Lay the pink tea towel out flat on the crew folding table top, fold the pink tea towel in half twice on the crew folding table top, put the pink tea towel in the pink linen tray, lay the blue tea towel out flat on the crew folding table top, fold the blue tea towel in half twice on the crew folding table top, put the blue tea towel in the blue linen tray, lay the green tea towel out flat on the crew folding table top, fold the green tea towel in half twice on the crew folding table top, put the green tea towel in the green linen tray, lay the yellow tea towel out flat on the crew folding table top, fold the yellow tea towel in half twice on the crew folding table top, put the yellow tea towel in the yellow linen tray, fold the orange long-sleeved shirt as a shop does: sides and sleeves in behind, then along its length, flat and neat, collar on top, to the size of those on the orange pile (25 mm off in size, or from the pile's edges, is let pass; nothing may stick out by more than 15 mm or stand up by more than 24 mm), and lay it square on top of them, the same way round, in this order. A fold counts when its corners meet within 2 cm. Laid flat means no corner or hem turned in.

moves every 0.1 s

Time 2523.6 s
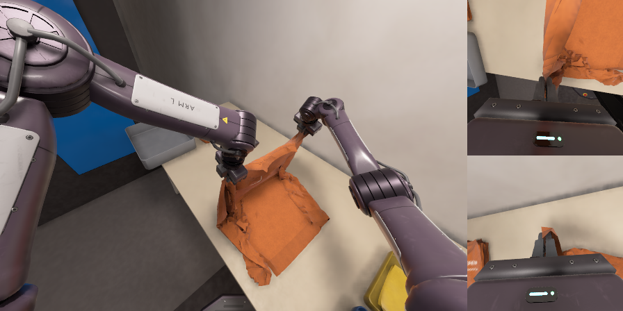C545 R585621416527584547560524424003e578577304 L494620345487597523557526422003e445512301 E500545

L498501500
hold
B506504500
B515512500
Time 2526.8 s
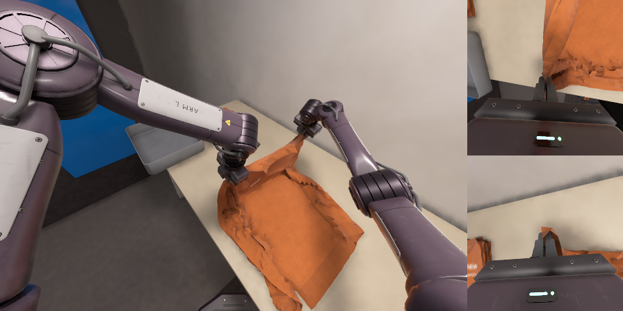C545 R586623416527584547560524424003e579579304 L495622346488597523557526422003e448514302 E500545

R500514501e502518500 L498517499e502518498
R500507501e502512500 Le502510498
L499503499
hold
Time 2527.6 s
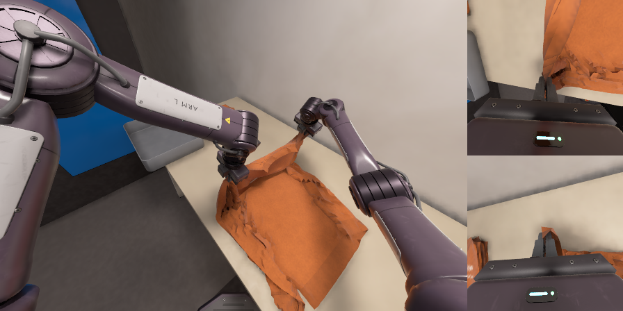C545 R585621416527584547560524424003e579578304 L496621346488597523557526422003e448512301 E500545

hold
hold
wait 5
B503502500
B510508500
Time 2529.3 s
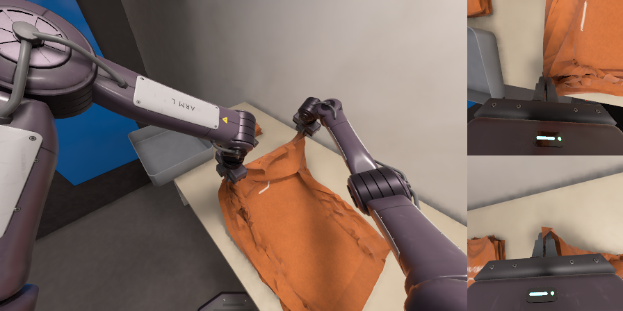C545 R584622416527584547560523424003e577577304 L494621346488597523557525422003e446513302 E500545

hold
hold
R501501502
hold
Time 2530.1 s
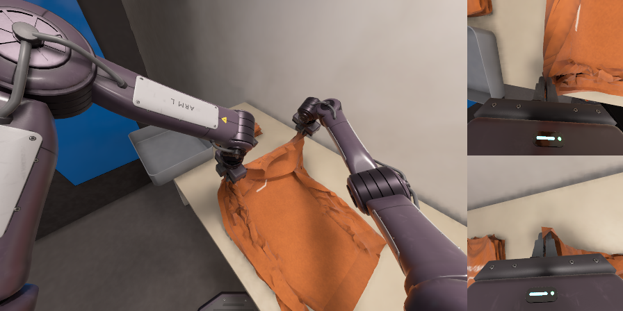C544 R583621417527584547560524424003e576577306 L493621347488597523557526422003e444513303 E500545

R499501502 L499501501
L498502501
R499505502e506506497 L498506501e507503499
R500512502e507513497 L498514501e507510499
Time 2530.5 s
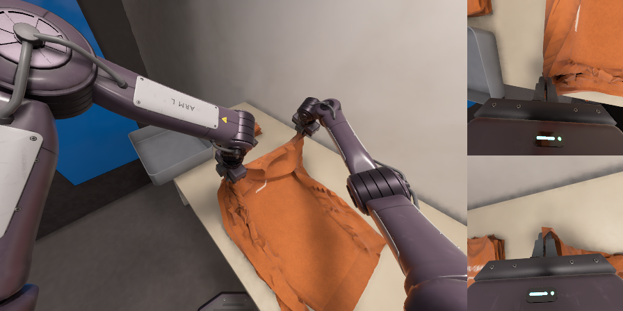C544 R583621417527584547560524424003e576577306 L493621347488597523557526422003e444513303 E500545

R501520502e506520497 L499521501e507517499
R501525503e506524497 L499526500e507521500
R500526503e506524497 L498526500e507521500
R499522502e506523497 L498523500e507519499
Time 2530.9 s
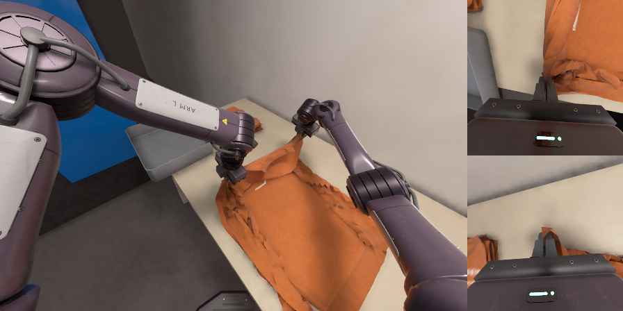C544 R583623417527584547560524424003e575577306 L493622347488597523557526422003e445513304 E500545

R500514502e507520497 L498516500e506515497
Re506512498 L499507500e506506497
Le507500498
hold
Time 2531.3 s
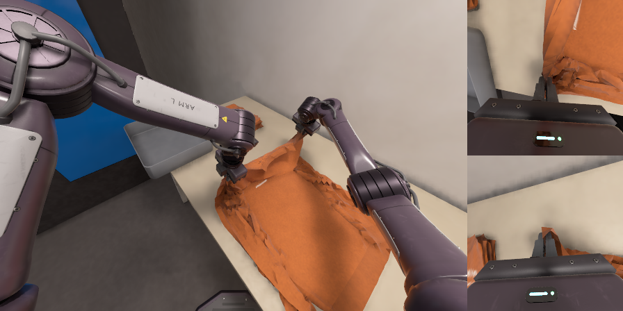C544 R583621417527584547560524424003e576578306 L494620347488597523557526422003e445513303 E500545

hold
hold
hold
hold
R500505502 L498506500
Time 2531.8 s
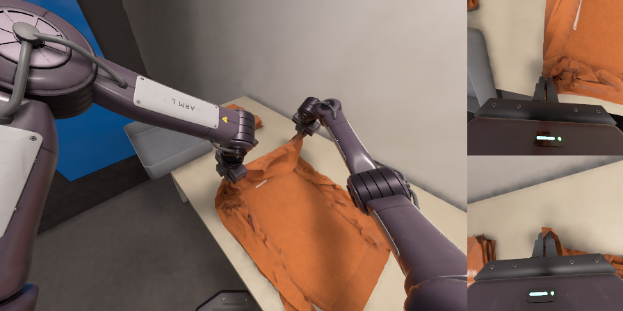C544 R583621417527584547560524424003e576578306 L494621347488597523557526422003e445513303 E500545

R499509502 L498510501
R499517503 L498517501
R498523504 L498523501
R498526504 L497526502
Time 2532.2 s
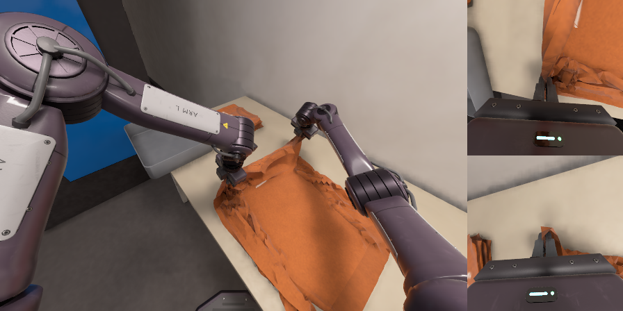C544 R583627417527584547560524424003e575579306 L493626348487597523557526422003e445517305 E500545

R499524504 L497525501e503519508
R500518504 L497519501
R500511504 L497513501
R500505503 L498507501
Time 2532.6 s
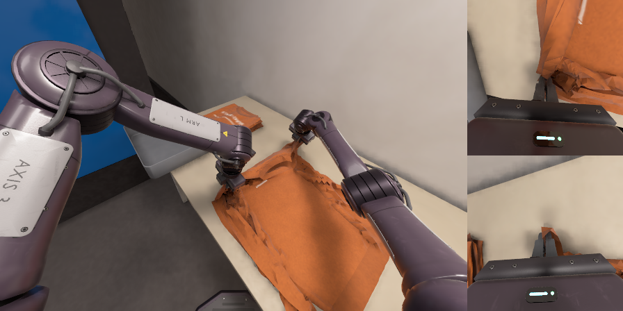C544 R583634418527584547560524424003e573579306 L493633348488597523557526422003e445523308 E500545

L499504500
hold
hold
hold
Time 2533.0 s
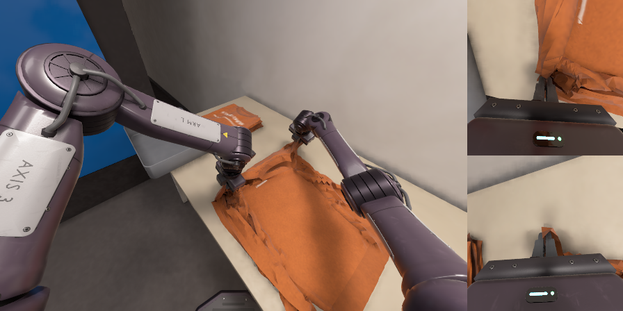C544 R583635418527584547560524424003e573580306 L493634348488596523557526422003e445523308 E500545

B502502500
B510507500
R499502503 B520515499
B528521499
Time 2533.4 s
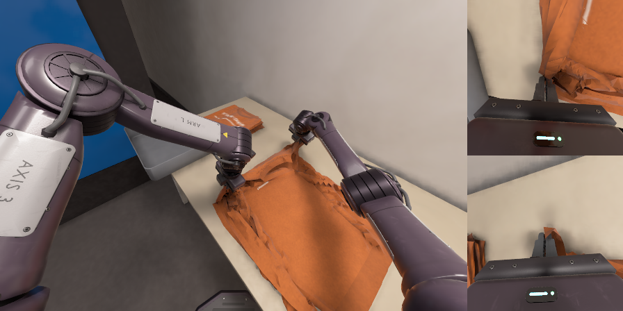C544 R582635418527584547560524424003e573580306 L493634348487596523557526422003e445523309 E500545

B531524499
B525519500
B512509500
hold
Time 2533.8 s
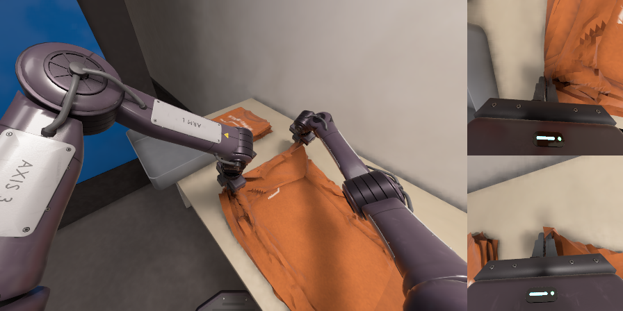C545 R584635416527584547560523424003e576580302 L494634346488597522557525422003e448523305 E500545

hold
hold
hold
hold
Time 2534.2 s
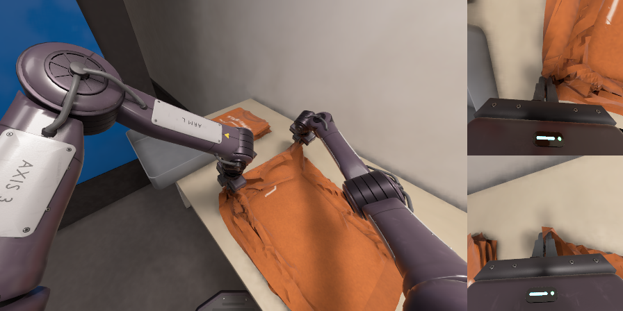C545 R584635416527584547560524424003e575580304 L494634347488597523557526422003e447523307 E500545

hold
hold
R499500500 L499501500
hold
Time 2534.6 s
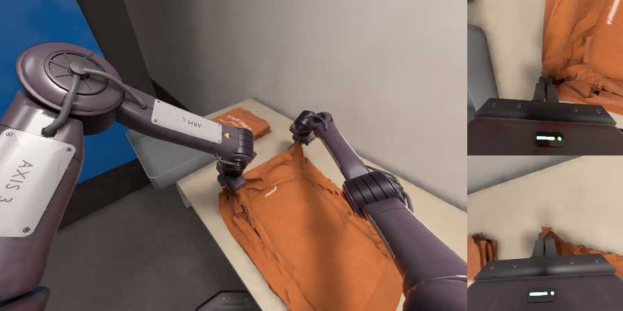C545 R583635416527584547560524424003e575581304 L494634347488597523557526422003e447523306 E500545

hold
hold
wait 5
B502501500
B508505500
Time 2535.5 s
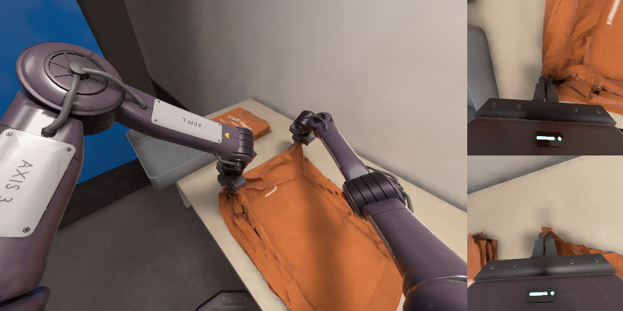C545 R583635416527584547560524424003e575581304 L494634347487597523557526422003e447523307 E500545

B515511500
B517512500
B511508500
hold
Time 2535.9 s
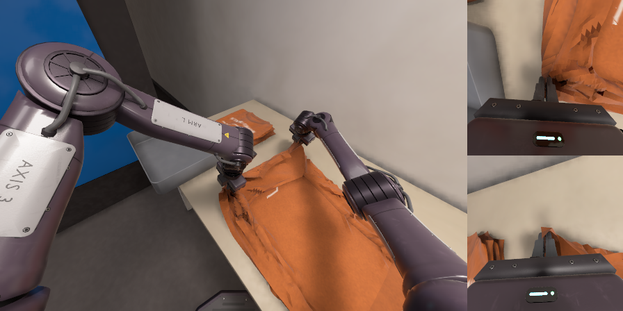C545 R583635416527584547560523424003e576581303 L494634346488597523557525422003e447523306 E500545

hold
hold
hold
hold
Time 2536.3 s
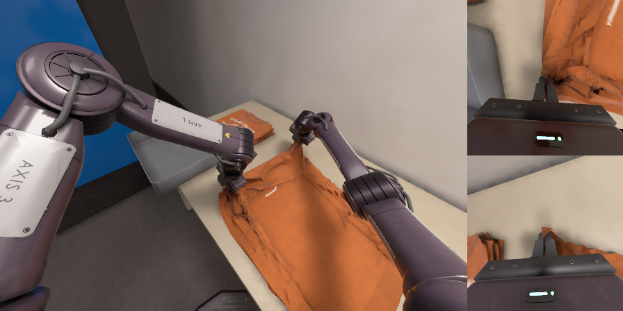C545 R583635416527584547560524424003e575581304 L494634347487596523557526422003e446523307 E500545

hold
hold
R499500500 L499501500
hold
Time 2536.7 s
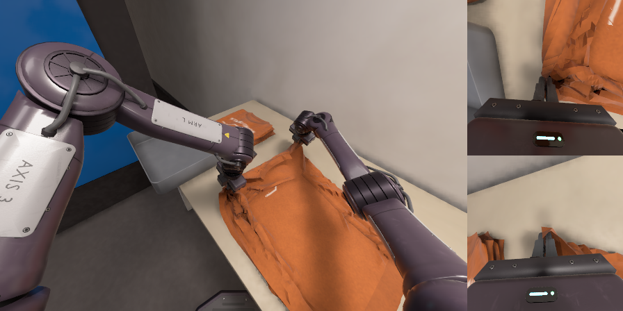C545 R583635416527584547560524424003e576581303 L494634347487597523557526422003e447523306 E500545

hold
R501502500 L499504500
R502504500501501499500 L498506499499500500500
R502507500502502497500 L497511498497499499500
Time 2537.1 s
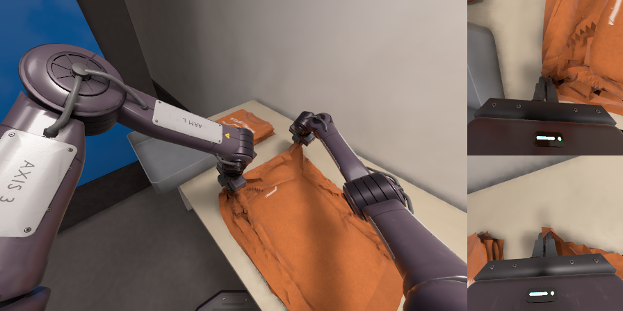C545 R583636416527584547560524424003e576582303 L494635347487597523557526422003e447523307 E500545

R502509500503502496500 L495515497496499498500
R502512499504502496500 L494518497495499499500e498515505
R503513499504502496500 L494518497495498499500e497519506
R502514500503502497500 L495518497e499516505
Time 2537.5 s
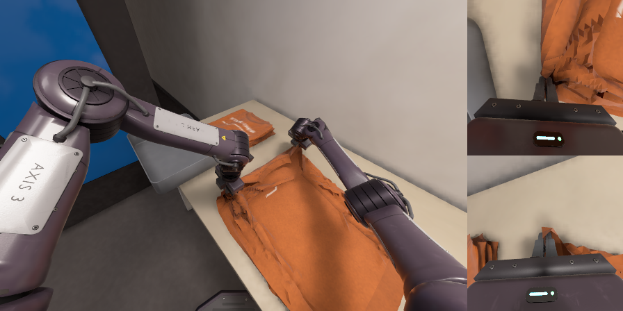C545 R584640415533580550559524423003e577585301 L493640346489598516559519422003e444529309 E500545

R502513501 L495516498498499500500
R502510501501501499500 L495513499
R502507501 L497509499499500500500
hold
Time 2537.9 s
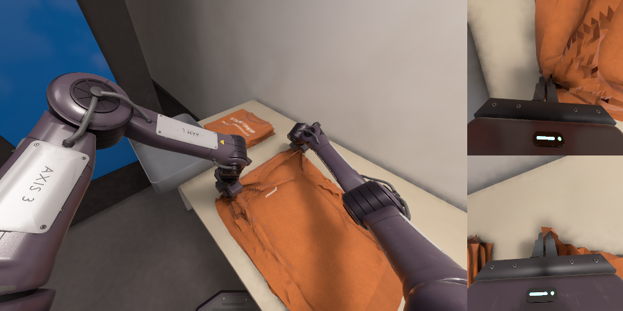C545 R584644415535579551559524423003e577586300 L492645345490598515559518422003e444532310 E500545

L497504499
hold
hold
hold
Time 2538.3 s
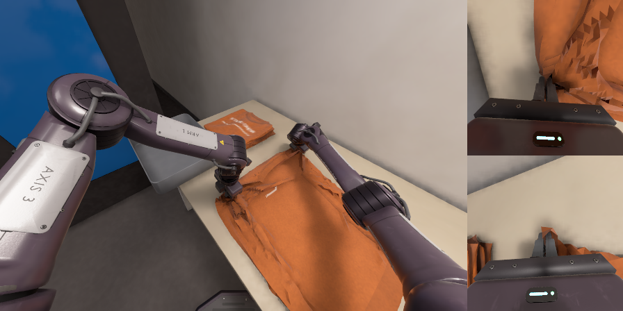C545 R584644415535579551559524423003e577586301 L492645345490598515559518422003e444532310 E500545

R501503501500500500509 L497503499499500500515
L497503499499500500509
hold
L498503499499499501500
